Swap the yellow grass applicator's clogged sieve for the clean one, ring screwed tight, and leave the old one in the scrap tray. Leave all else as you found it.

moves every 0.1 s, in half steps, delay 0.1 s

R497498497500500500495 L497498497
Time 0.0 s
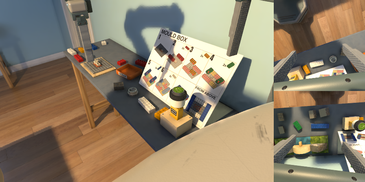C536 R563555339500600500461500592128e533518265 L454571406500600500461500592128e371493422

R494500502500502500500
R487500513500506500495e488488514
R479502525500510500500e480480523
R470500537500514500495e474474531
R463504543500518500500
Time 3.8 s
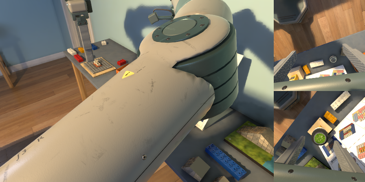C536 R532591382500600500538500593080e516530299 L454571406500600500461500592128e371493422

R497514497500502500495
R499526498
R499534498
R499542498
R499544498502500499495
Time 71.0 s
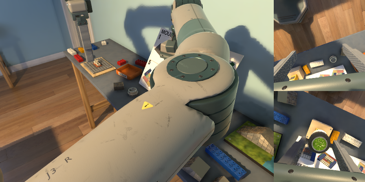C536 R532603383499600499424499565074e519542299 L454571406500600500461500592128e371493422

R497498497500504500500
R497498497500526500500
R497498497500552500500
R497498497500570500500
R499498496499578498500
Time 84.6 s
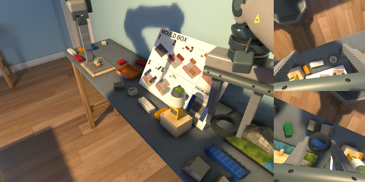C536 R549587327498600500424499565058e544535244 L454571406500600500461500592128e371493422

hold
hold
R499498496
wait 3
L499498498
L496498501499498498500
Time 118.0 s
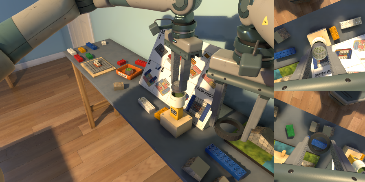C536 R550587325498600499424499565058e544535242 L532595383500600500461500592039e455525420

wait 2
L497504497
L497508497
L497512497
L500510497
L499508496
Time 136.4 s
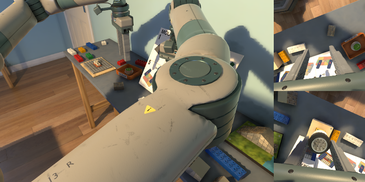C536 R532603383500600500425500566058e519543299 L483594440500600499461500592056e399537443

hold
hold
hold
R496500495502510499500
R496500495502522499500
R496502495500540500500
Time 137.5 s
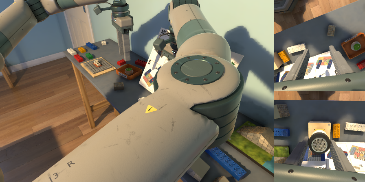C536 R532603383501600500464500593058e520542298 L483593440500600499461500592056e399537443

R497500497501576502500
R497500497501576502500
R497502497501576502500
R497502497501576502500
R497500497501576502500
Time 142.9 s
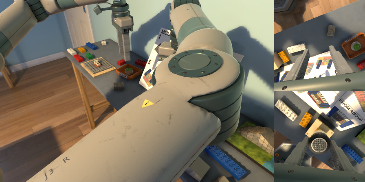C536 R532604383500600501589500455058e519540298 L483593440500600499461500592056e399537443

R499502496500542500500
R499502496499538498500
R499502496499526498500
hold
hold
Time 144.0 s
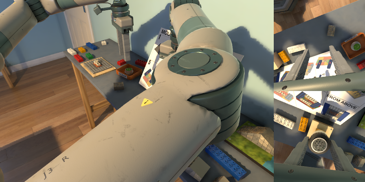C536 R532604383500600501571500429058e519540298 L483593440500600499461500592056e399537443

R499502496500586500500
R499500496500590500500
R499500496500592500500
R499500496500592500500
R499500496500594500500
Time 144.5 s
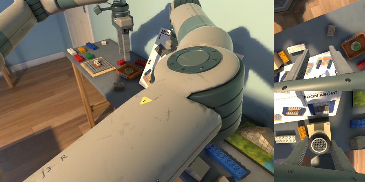C536 R532604383500600501520501402058e519539297 L483594440500600499461500592056e399537443

R499500496500594500500
R499500496500594500500
R499500496500592500500
R499502496500592500500
R499502496500592500500
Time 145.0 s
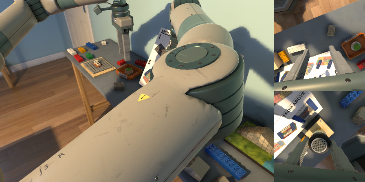C536 R532604383500600501457501410058e519538297 L483593440500600499461500592056e399537443

R498502494500592500500
R498500494500590500500
R499500496500570500500
hold
hold
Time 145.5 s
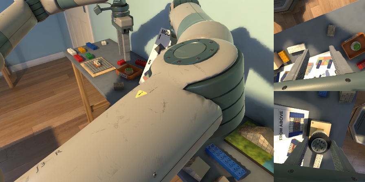C536 R532604383501600501415501448058e519536297 L483594441500600499461500592056e399537443

hold
hold
hold
R499498496500500500515
hold
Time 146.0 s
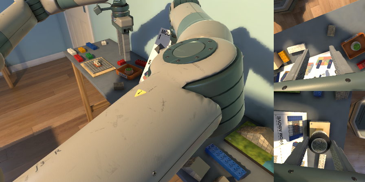C536 R532604382501600500412501452070e519536297 L483594440500600499461500592056e399537443

hold
hold
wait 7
R497498497500490500500
R497498497500466500500
R497498497500442500500
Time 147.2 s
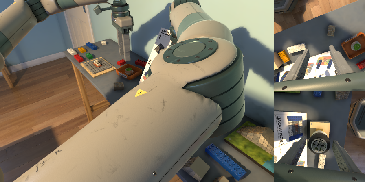C536 R532604382500600500414501450073e519536297 L483594440500600499461500592056e399537443

R497498497500426500500
R497498497500420500500
R497498497500418500500
R497498497500418500500
R497498497500416500500
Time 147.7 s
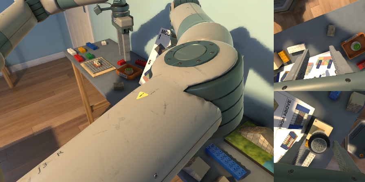C536 R532604383500600500449500414073e519538297 L483594440500600499461500592056e399537443

R497498497500416500500
R497498497500416500500
R497498497502416499500
R497498497502416499500
R497498497502416499500
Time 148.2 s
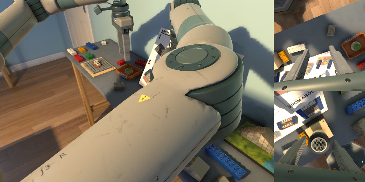C536 R532604383500600500505500400073e519539297 L483594441500600499461500592056e399537443

R500498497500418500500
R500498497500418500500
R500498497500416500500
R497498497500416500500
R497498497499416498500
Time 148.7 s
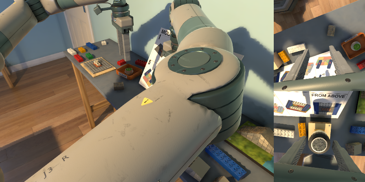C536 R532604383500600500559500419073e520540298 L483594441500600499461500592056e399537443

R497498497499416498500
R499498496500416500500
R499498496500416500500
R499498496500416500500
R499498496500416500500
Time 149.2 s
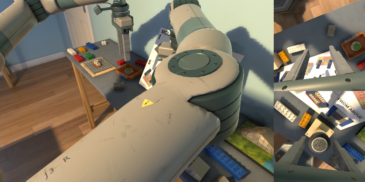C536 R532604383500600500594500465073e519540298 L483594441500600499461500592056e399537443

R497498497500416500500
R497498497500418500500
R499498498500418500500
R499498498500416500500
R499496496500426500500
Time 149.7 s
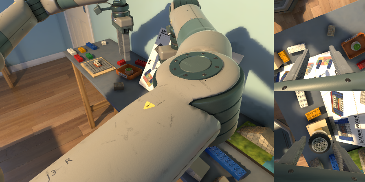C536 R532604383500600500599500516073e519541298 L483594440500600499461500592056e399537443

R499496496500450500500
hold
R499498496
hold
hold
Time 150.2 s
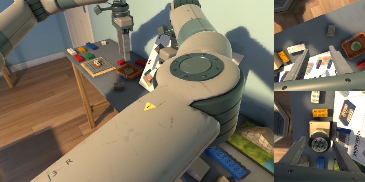C536 R532604383500600500588500548073e519541298 L483594440500600499461500592056e399537443

hold
hold
R497498497502500499495
hold
R499498496500500500495
hold
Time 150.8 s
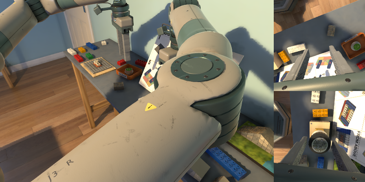C536 R532604383501600500588499548063e520541298 L483594440500600499461500592056e399537443

R499498496500500500495
R497498497
R497498497500500500495
hold
hold
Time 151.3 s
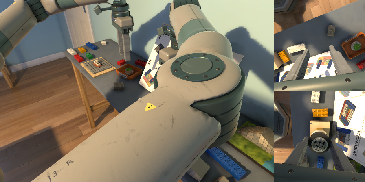C536 R532604383500600500588500548059e520541298 L483594440500600499461500592056e399537443

hold
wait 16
R497498497500512500500
R497498497500542500500
R497498497500574500500
R497498497502594499500
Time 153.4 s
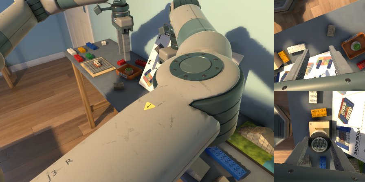C536 R532604383500600500593500537058e519541298 L483594440500600499461500592056e399537443

R497498497502602499500
R499498496503606500500
R499498496501608502500
R499498496501608502500
R497496497500608500500
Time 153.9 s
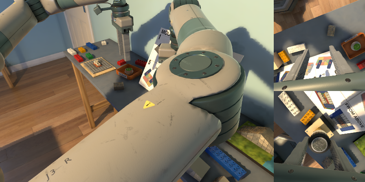C536 R532604382500600500592500460058e520540298 L483594440500600499461500592056e399537443

R497496497502608499500
R497496497502608499500
R499496496502608499500
R499496496500608500500
R500496497500608500500
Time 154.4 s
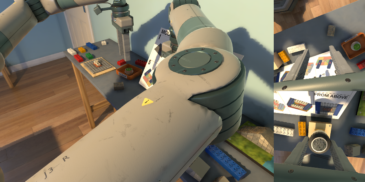C536 R532604383500600500540500408058e520539297 L483594441500600499461500592056e399537443

R500496497500608500500
R497496497502608499500
R497496497502608499500
R497496497502608499500
R500496497500608500500
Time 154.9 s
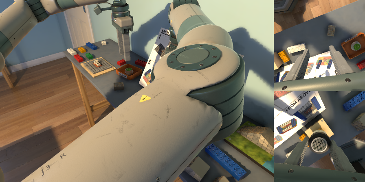C536 R532604383500600501467501405058e519538297 L483594440500600499461500592056e399537443

R500496497500608500500
R499496496500608500500
R497496497502596499500
R497496497502566499500
hold
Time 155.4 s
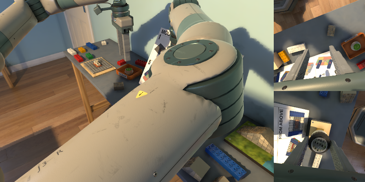C536 R532604383501600500417501444058e519537297 L483594441500600499461500592056e399537443

hold
hold
hold
hold
R499498496500500500515
hold
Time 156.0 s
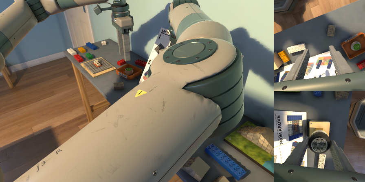C536 R532604383501600500412501452058e519537298 L483594440500600499461500592056e399537443

hold
R497498497
hold
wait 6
R499498496500490500500
R499498496500466500500
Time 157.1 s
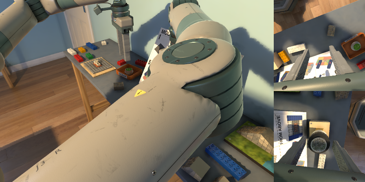C536 R532604383501600500412501452073e519537298 L483594440500600499461500592056e399537443

R499498496500442500500
R499498496500426500500
R500498497500420500500
R499498498500418500500
R499498498500418500500
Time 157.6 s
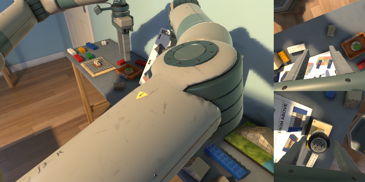C536 R532604383500600500440500420073e519538298 L483594440500600499461500592056e399537443

R497498497500416500500
R499498496500416500500
R499498496502416499500
R499498496502416499500
R497498497502416499500
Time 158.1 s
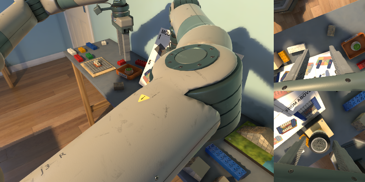C536 R532604383500600500493500400073e519539297 L483594440500600499461500592056e399537443

R499498496500416500500
R499498496500418500500
R499498496500418500500
R497498497500416500500
R497498497499416498500
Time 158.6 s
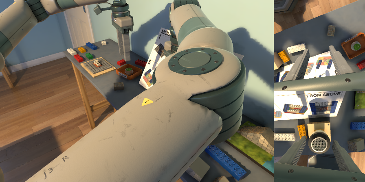C536 R532604383500600501544500410073e520540297 L483594441500600499461500592056e399537443

R499498498499416498500
R499498498500416500500
R499498496500416500500
R499498496500416500500
R499498496500416500500
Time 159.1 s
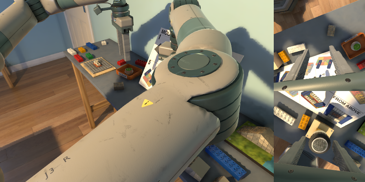C536 R532604383500600500586500449073e519540298 L483594441500600499461500592056e399537443

R497498497500416500500
R497498497500416500500
R497498497500418500500
R497496497500418500500
R499496496500416500500
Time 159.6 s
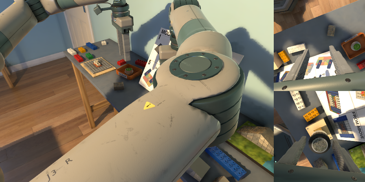C536 R532604383500600500599500511073e520541298 L483594440500600499461500592056e399537443

R499498496500426500500
R499498496500450500500
hold
hold
R497498497
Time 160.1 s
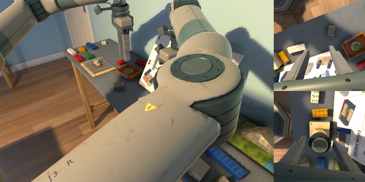C536 R532604383500600500588500547073e520542298 L483594440500600499461500592056e399537443

hold
hold
hold
R497498497502500499495
hold
R499498496500500500495
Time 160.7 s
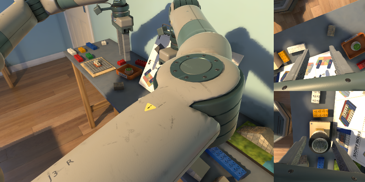C536 R532604383500600500588500548068e520542298 L483594440500600499461500592056e399537443

R500496497500500500500
R500498497500500500495
hold
R497498497500500500495
hold
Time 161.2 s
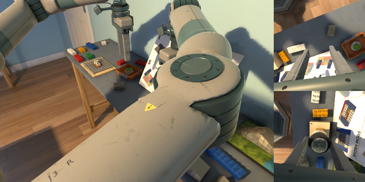C536 R532604383500600500588500548059e520542298 L483594440500600499461500592056e399537443

hold
hold
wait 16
R499498496500512500500
R499498496500542500500
R499498496500574500500
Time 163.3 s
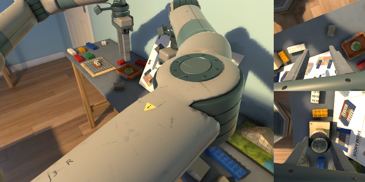C536 R532604383500600500591500542058e519542298 L483594440500600499461500592056e399537443

R499498496500594500500
R499498496502604499500
R497498497502606499500
R497498497500608500500
R500498497500608500500
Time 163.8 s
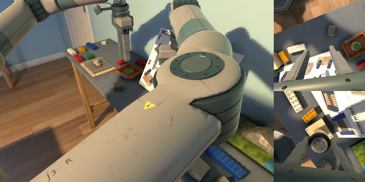C536 R532604383500600500597500474058e520541298 L483594440500600499461500592056e399537443

R500496497500608500500
R497496497502608499500
R497496497502608499500
R499496496502608499500
R499496496503608500500
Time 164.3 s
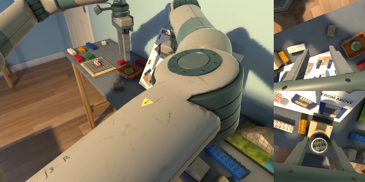C536 R532604383500600500559500420058e519540298 L483594440500600499461500592056e399537443

R499496496501608502500
R499496496500608500500
R497496497500608500500
R497496497500608500500
R497496497500608500500
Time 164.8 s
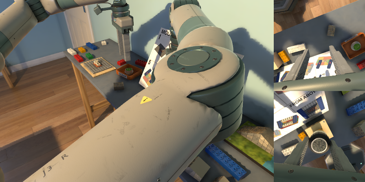C536 R532604383500600500482500402058e519539298 L483594441500600499461500592056e399537443

R499496496502608499500
R499496496502608499500
R499496496502608499500
R499496496500596500500
R499496496500566500500
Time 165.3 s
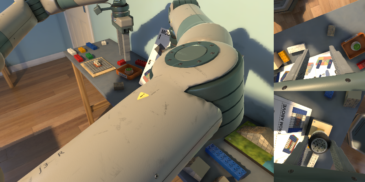C536 R532604383501600500420501439058e519537297 L483594441500600499461500592056e399537443

hold
hold
hold
hold
hold
R499498496500500500515
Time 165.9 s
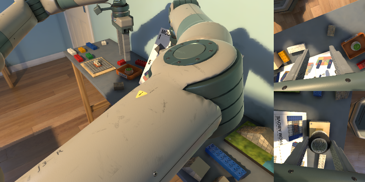C536 R532604383501600500412501452058e519537297 L483594441500600499461500592056e399537443

hold
hold
R497498497
hold
hold
hold
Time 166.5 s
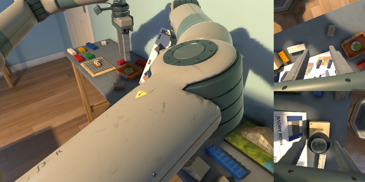C536 R532604383501600500412500452073e519537298 L483594440500600499461500592056e399537443

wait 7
R497498497500490500500
R497498497500466500500
R497498497500442500500
R499498496500426500500
R499498496500420500500
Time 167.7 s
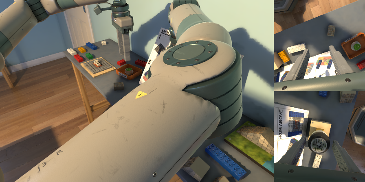C536 R532604383500600500423500436073e519537298 L483594440500600499461500592056e399537443

R499498496500418500500
R500498497500418500500
R500498497500416500500
R499498498502416499500
R497498497502416499500
